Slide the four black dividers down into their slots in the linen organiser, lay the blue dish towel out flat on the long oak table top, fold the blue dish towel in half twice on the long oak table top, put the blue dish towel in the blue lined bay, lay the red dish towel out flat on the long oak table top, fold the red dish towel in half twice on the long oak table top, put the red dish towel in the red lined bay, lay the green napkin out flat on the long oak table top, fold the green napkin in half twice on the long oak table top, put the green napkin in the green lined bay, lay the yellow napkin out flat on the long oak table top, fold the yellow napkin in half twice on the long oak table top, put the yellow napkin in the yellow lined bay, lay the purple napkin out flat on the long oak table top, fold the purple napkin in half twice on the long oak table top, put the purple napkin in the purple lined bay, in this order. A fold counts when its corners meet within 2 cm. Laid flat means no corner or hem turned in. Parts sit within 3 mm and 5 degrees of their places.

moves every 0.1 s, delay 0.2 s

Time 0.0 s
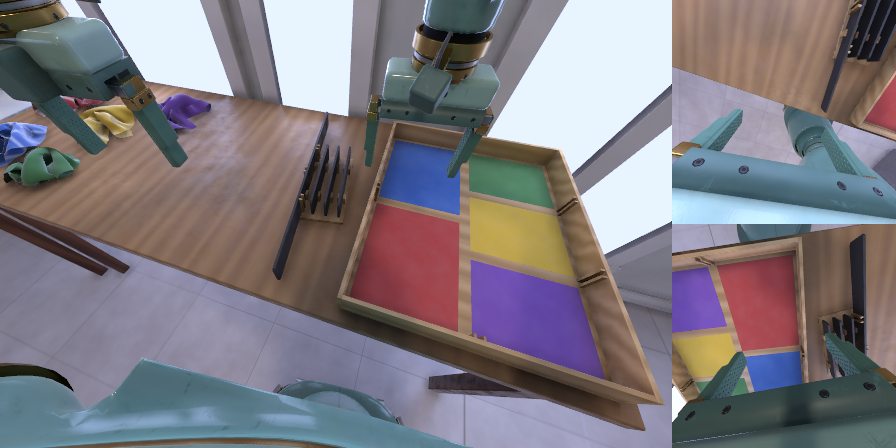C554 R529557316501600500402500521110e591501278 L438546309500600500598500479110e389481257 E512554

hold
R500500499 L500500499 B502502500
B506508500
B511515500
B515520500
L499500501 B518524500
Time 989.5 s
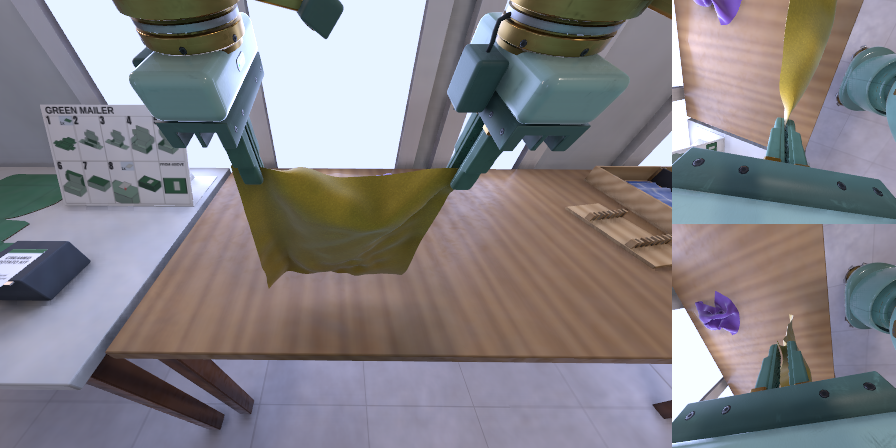C542 R537534306500596527499527404012e604505282 L479533307500596526499526404002e411504288 E500542

hold
hold
hold
hold
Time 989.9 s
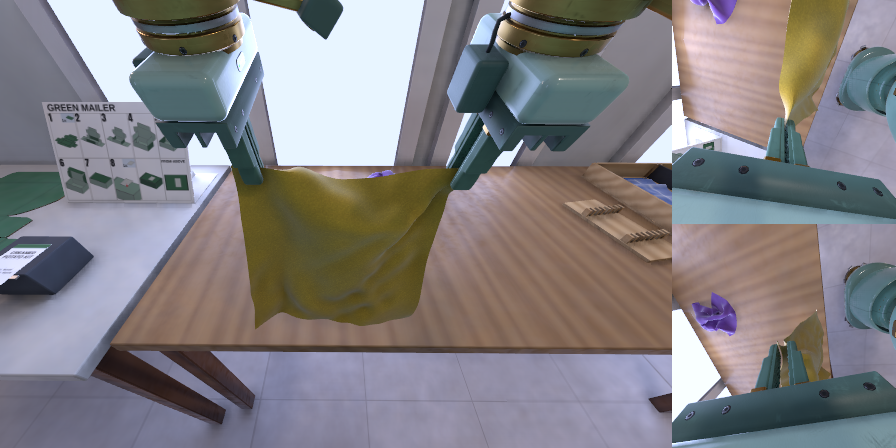C542 R537534306500597526499526403012e604505279 L479534307499597526499526403002e411504285 E500542

hold
hold
hold
R498501496 L498501496
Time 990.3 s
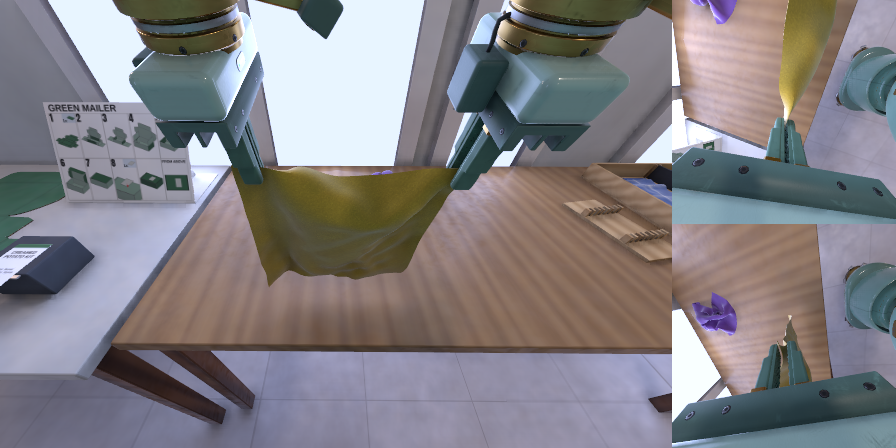C542 R537534306500596526499526404012e604505279 L479534307499597526499526403002e411504286 E500542

R496504493 L495503493
R494507488 L491507487
R492509483500499500500 L489510481
R490511480 L487512478
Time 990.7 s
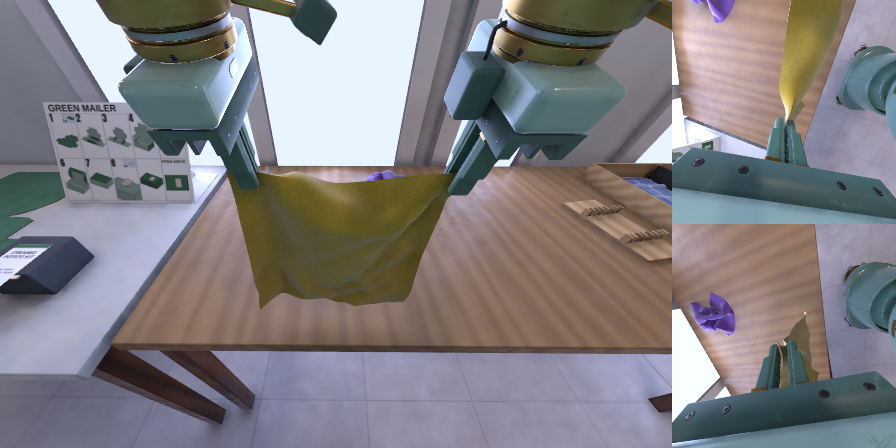C542 R536536304500596526499526404012e604505280 L477535305500597526499526403002e409505285 E500542

R490512480499499500500 L487512478500499500500
R491514480498499500500 L489514478499499500500
R494516480497499500500 L491516478497500500500
R496518480495500500500 L494518479494500500500
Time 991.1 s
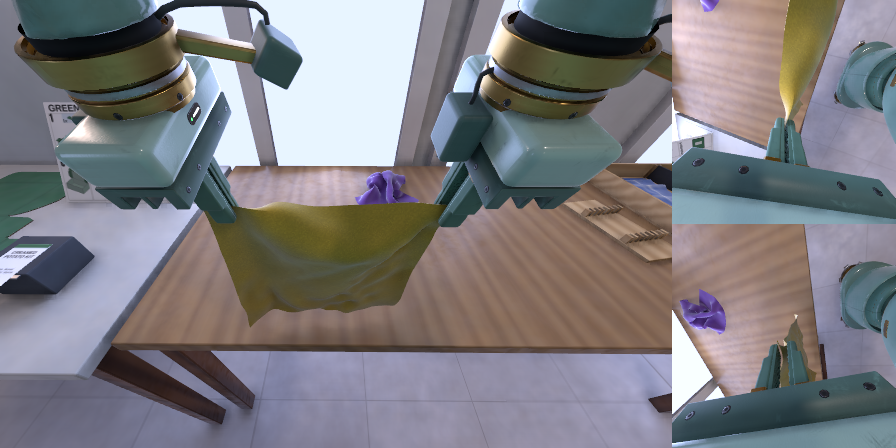C542 R532541296500597526500526403012e602504280 L472540296500596527500527404002e403506282 E500542

R498520479492500500500 L497519480492500500500e496511503
R499522479491500500500 L499521480491500500500e498514506
R500523481490500500500 L500522482491500500500
R500523484489500500500 L500524484489500500500
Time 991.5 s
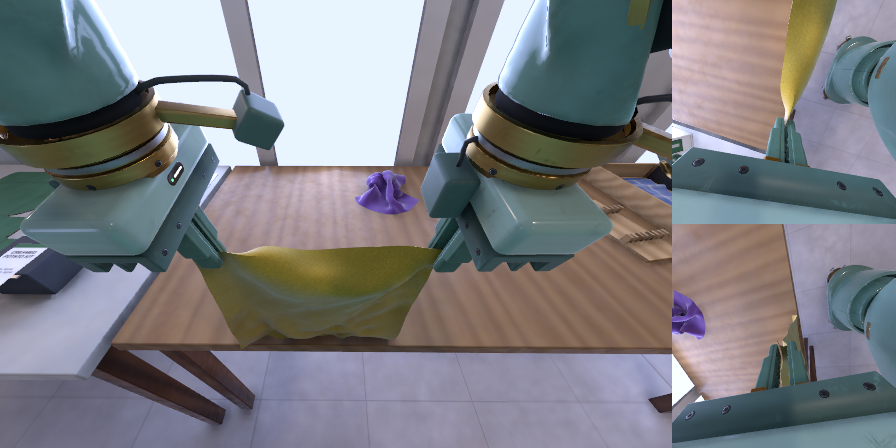C542 R530549287500598518501518402012e601505282 L469548287500598518500518402002e399509281 E500542

R500524487487500500500e501522511 L500526486487500500500
R500525490486500500500 L500526490486500500500
R500525492487500500500 L499524493487500500500
R500518494490500500500 L500517494490500500500
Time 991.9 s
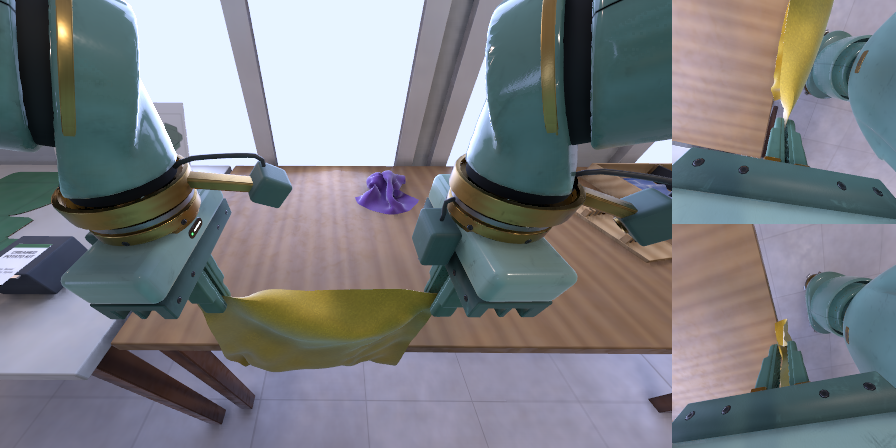C542 R530560281500600500500500400012e601513285 L469560281500600500500500400002e398517284 E500542

R500510496493500501500 L500510495493500500500
R500505498 L500505497
hold
hold
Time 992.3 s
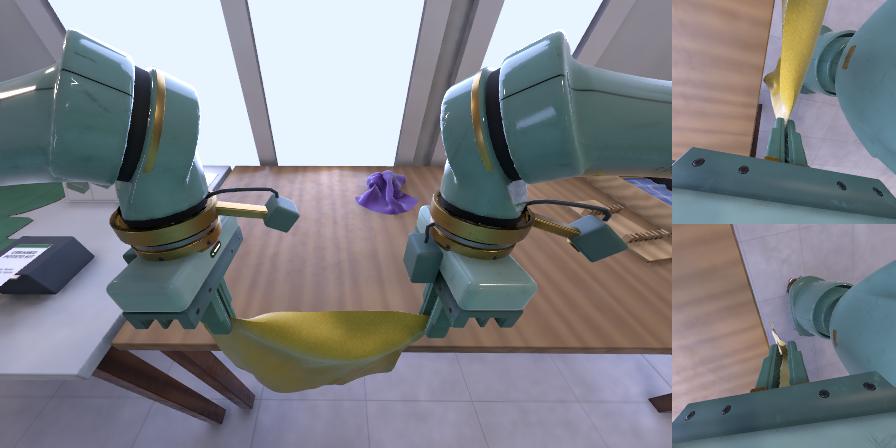C542 R530567279499599486500486401012e602521288 L469567279500599487500487401002e398524286 E500542

R500499499
hold
hold
hold
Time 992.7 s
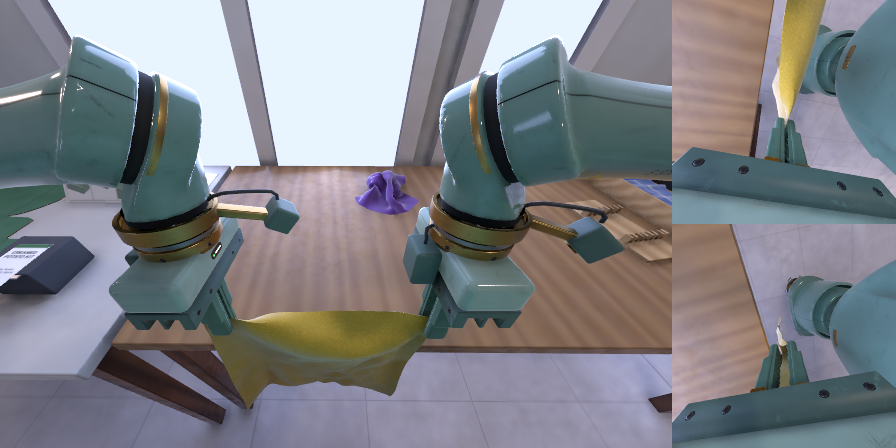C542 R530567279499599486500486401012e602521288 L469567279500599487500487401002e398524287 E500542

hold
hold
hold
hold
